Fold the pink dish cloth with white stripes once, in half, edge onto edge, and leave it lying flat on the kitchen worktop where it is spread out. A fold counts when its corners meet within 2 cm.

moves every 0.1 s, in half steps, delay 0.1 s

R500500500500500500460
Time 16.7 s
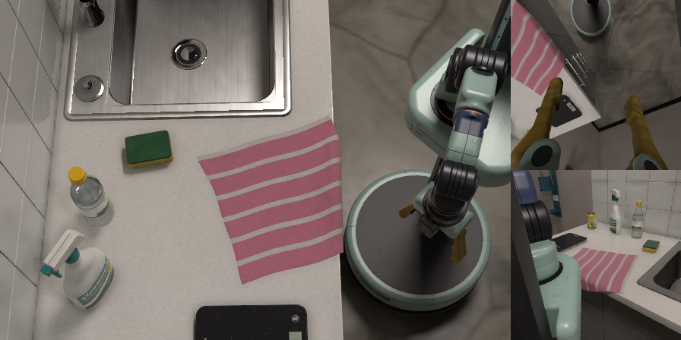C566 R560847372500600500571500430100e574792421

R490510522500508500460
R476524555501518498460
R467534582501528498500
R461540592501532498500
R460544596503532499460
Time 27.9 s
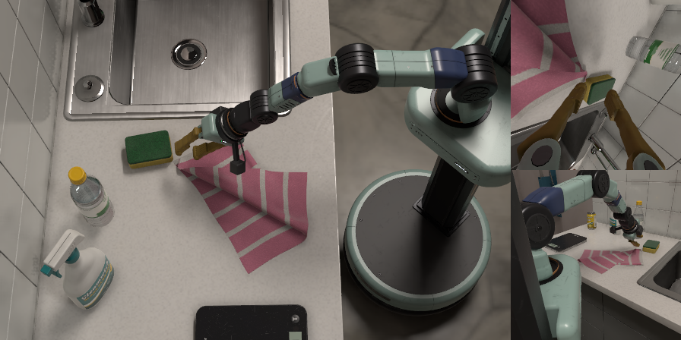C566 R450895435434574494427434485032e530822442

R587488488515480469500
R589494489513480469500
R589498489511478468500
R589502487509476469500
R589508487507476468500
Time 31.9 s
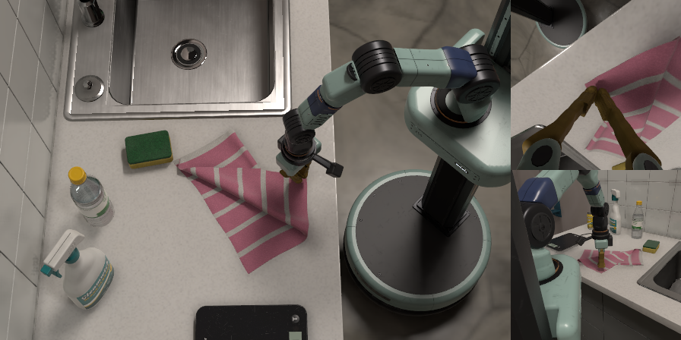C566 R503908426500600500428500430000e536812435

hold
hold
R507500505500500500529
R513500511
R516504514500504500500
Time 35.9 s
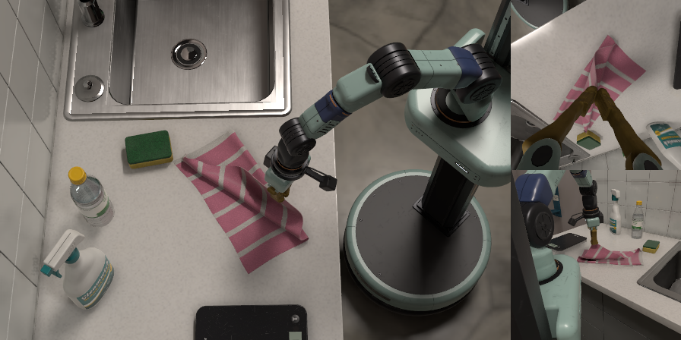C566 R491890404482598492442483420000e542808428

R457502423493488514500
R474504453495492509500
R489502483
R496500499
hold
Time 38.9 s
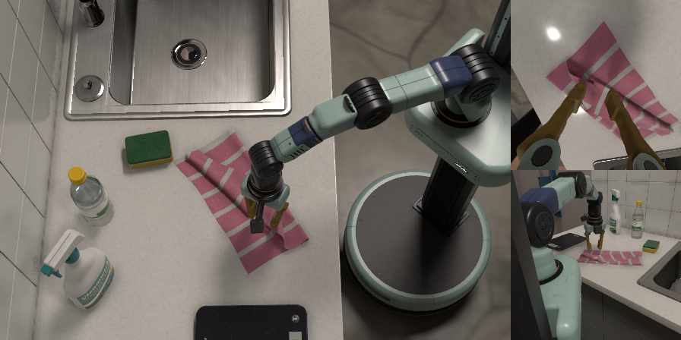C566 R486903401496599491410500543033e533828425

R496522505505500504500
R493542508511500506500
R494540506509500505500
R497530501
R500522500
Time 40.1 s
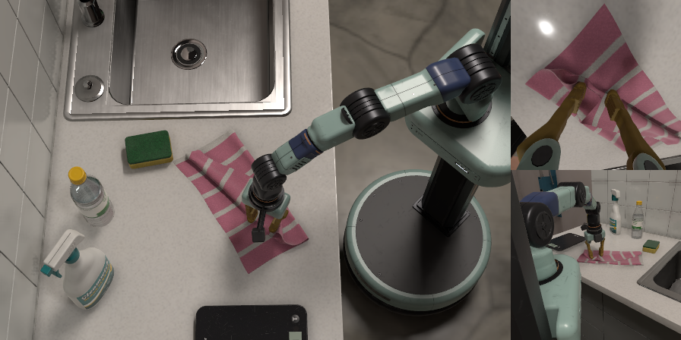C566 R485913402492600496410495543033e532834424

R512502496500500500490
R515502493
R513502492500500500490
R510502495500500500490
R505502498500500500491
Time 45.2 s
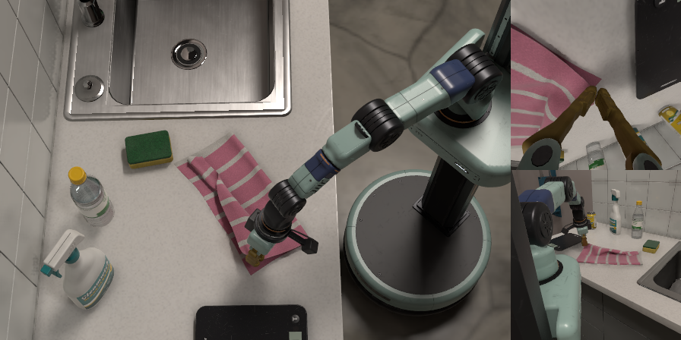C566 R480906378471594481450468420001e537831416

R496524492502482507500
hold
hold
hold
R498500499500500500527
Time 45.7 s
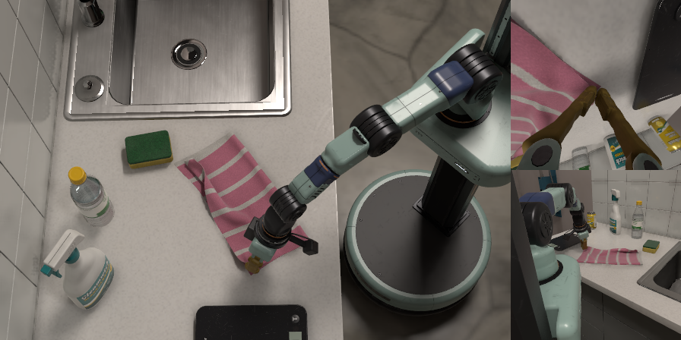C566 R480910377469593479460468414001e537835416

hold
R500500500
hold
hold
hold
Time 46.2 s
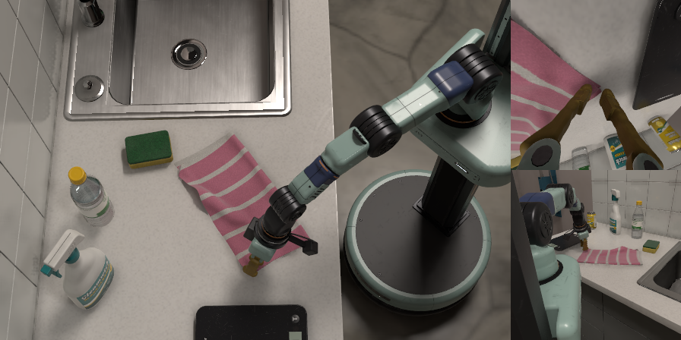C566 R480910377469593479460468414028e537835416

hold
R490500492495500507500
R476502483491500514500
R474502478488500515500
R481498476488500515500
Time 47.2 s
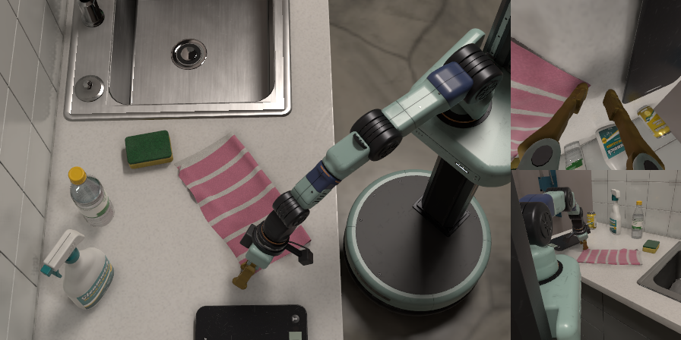C566 R475910372459586471465456418027e537838415

R501466504503500497500
R496452528501508496500
R495452564497520497500
R488460589494528498500
R480470599494532498500
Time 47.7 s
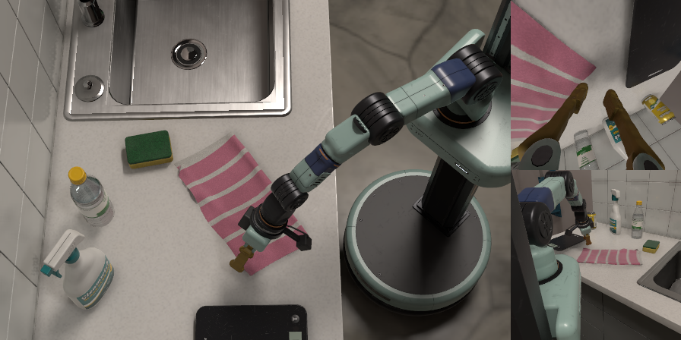C566 R473900383457587475454455423028e537823420

R471480600497532497500
R467488601497534497500
R466492603496534499500
R466494603498534499500
R464498602498532499500
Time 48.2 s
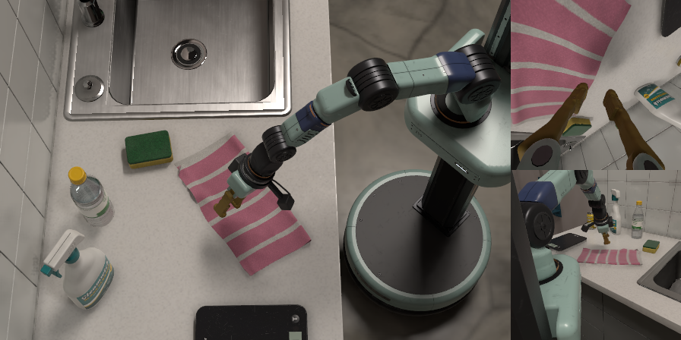C566 R465896409453587484433453442028e534818432

R462502601498532499500
R458506602498534499500
R457510599496534499500
R459514594496532499500
R461518582498528499500
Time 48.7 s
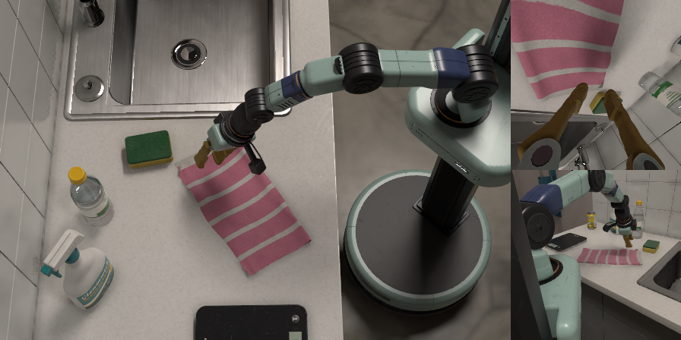C566 R454898435451587495419453466028e529826442

R472514556499520502500
R487508525
hold
hold
R500500500500500500500
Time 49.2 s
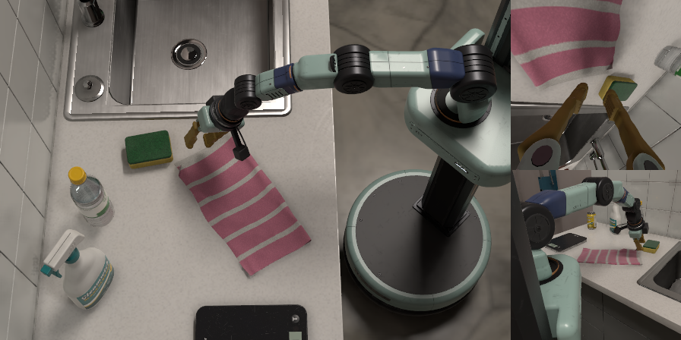C566 R451900442451587499417452473028e528832445

R500498500
Re502502501
Re503506499
Re503510499
Re504512499
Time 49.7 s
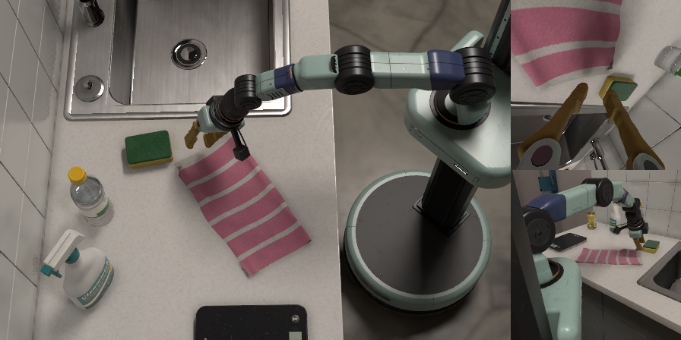C566 R450900442451587498416452473028e528832445

Re504516499
Re504518499
Re504520499
Re504524499
Re504524499
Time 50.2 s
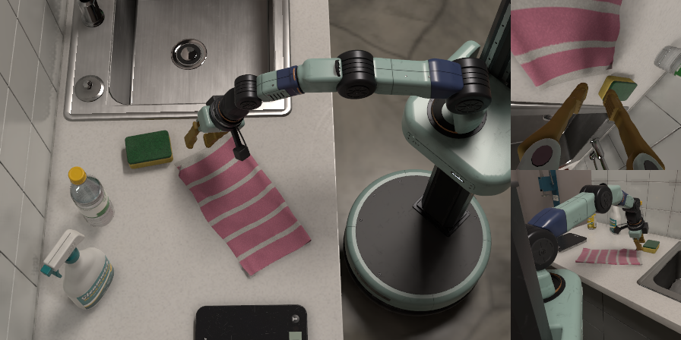C566 R451900442451587498416452473028e529836445

Re504522499
Re502518501
R500502500
Re500510500
hold
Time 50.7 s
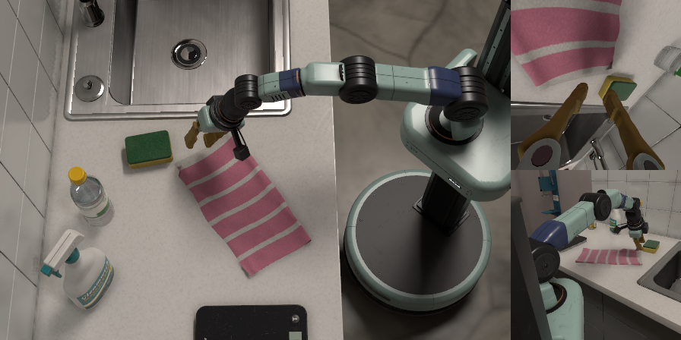C566 R451900442451587498417452473028e530842445

hold
hold
hold
R494512487491510507472
R490520475484520516500
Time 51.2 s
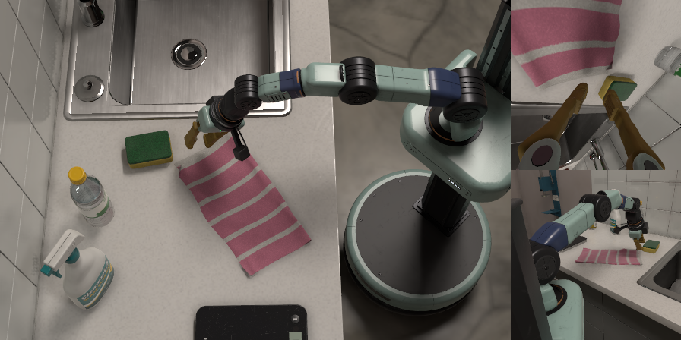C566 R450901441449586498417450477028e530842445

R488522468481524519500
R486522468478524520500
R488522468476522519500
R488520468474520519500
R488518468473518518500
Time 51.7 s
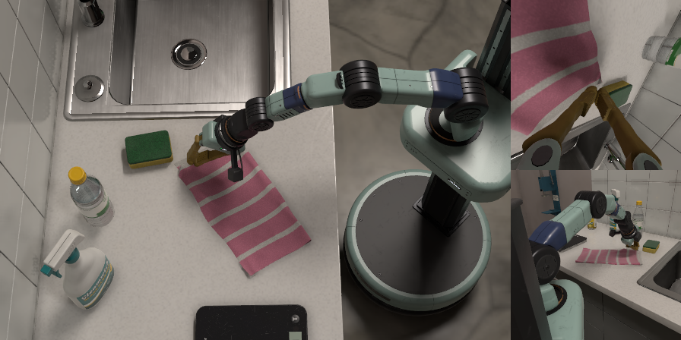C566 R447907433434575494425434506000e531840441

R485518469474516519500
R472518484485510520500
R456518499495504521500
R453512507499502515500
R459508509
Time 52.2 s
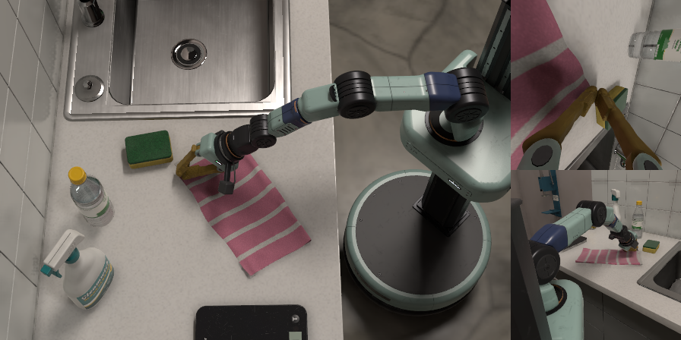C566 R439911430423563491437425520000e529847440

R476506507502500501500
R492508504
R500510500502500501500
hold
hold
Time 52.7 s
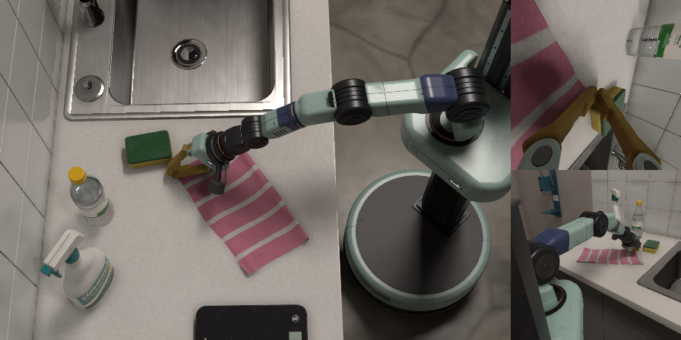C566 R435912430421561491439424520000e528855441

hold
R498508506
R497508508
R497508509
R497504509
R497494508
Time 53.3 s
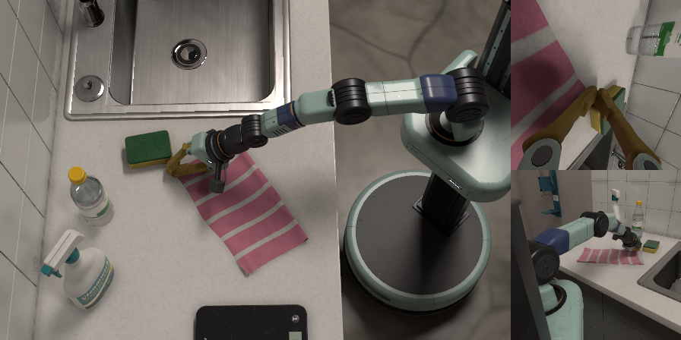C566 R435912432421561492439424520000e527855441

R501482504501500496500
R519462507502500488500
R543450511503500478500
R560454517505502472500
R563468520505502472500
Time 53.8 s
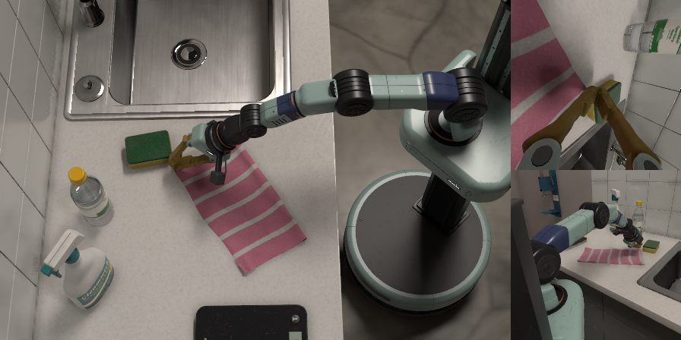C566 R440903434429570493430431519000e531842442

R542484515504500482500
hold
hold
hold
R526464498501502485540
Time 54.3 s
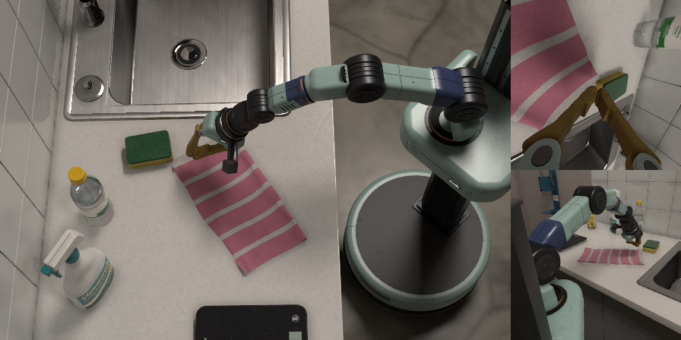C566 R447901436436577495424438517000e533837443

R554430498500502470540
R573418496500502464540
R582426490500504464540
R587438488502504465540
R582450489501504466540
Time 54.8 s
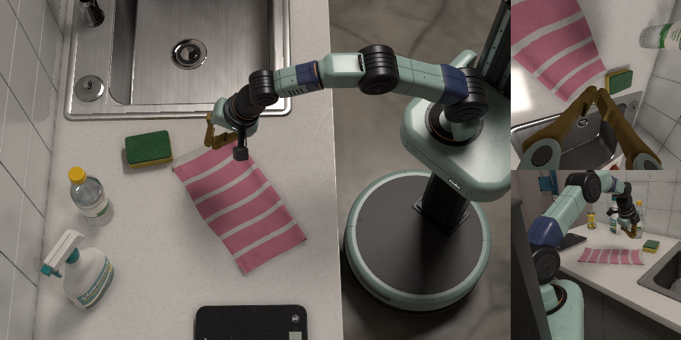C566 R464883435457590496411459519016e540825442

R553470493502502477540
R522490499501500490540
R504500499501500496540
R500502500
hold
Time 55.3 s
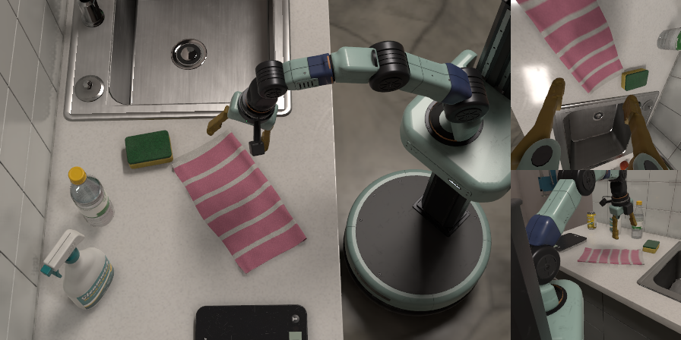C566 R473878434469595498407470520100e541824441

hold
hold
hold
hold
hold
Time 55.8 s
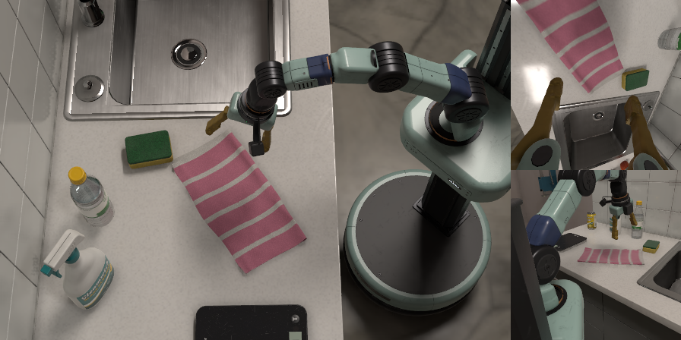C566 R473878434469595498407470520100e541824441

hold
hold
hold
hold
hold
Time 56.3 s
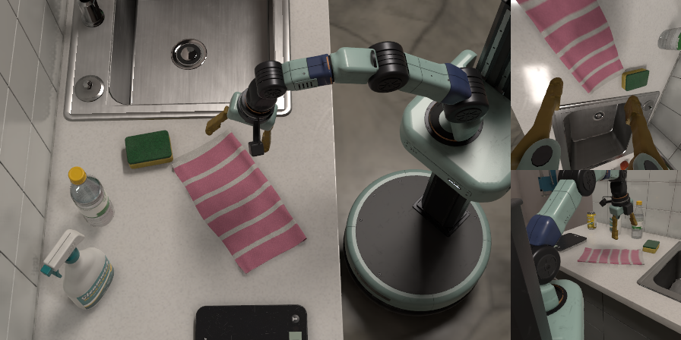C566 R473878434469595498407470520100e541824441

done
